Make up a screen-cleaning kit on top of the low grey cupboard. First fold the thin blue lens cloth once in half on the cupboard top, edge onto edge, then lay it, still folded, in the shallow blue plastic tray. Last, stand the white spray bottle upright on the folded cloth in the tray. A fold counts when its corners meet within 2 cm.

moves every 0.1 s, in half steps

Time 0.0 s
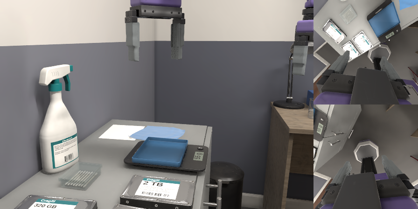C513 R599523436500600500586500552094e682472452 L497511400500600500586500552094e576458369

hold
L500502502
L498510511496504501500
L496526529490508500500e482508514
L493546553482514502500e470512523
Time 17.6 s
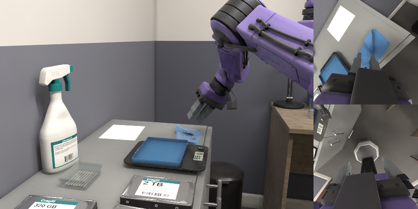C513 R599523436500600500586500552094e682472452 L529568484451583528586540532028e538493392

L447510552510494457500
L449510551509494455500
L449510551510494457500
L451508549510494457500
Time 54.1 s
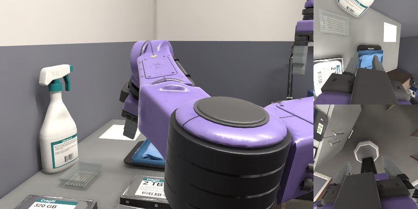C513 R599523436500600500586500552094e682472452 L482554417474578557537453580044e510525304

L447468503502490549500
L447470503502490549500
L447472503502492549500
L448474505504492548500
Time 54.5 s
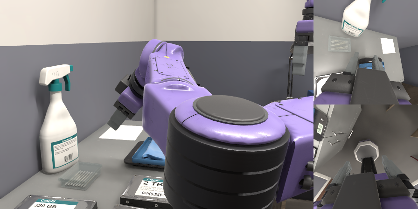C513 R599523436500600500586500552094e682472452 L474549418453568556544462582044e510524305

L450474504503492546500
L450474504504490548500
L450474504504490548500
L450476506504492548500
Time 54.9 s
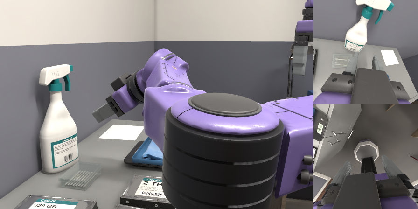C513 R599523436500600500586500552094e682472452 L465545419433551555548474583044e510524306

L450478506504492548500
L450478504502492549500
L450476506502490549500
L452478504503492546500
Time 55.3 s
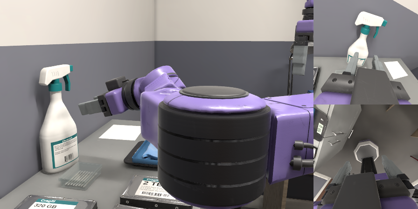C513 R599523436500600500586500552094e682472452 L455540420418525551550488586044e508522308

L464482505503494536500
L476488503501496526500
L484490501502496518500
L486492501501496516500
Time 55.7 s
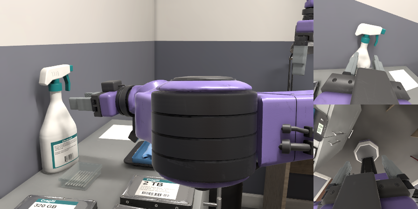C513 R599523436500600500586500552094e682472452 L450538421413509549548496587044e507520312

L497500515502500512500e495462524
L498502519500500512500e496414542
L488490500500498512500e505386546
L481486486500494510500e510412527
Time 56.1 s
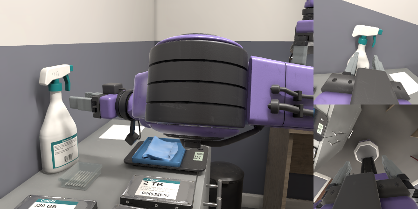C513 R599523436500600500586500552094e682472452 L449538423413503549549499587044e507509318

Le508456509
hold
hold
L500502500
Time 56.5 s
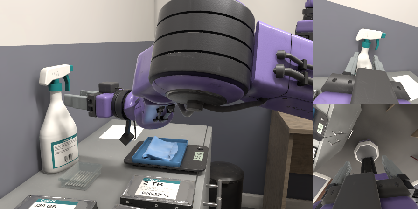C513 R599523436500600500586500552094e682472452 L447536421412500547547500588044e508504319

hold
hold
L502500500
hold
hold
